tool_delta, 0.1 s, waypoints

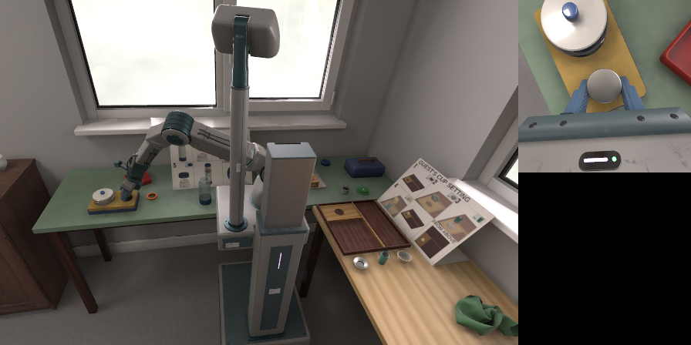R -567 862 1022, -46 88 7, 14 0 99, 44. Base. Camera 917, 4 56 83, 100 -7 0

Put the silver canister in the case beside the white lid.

R499500501500500500491 B500500500
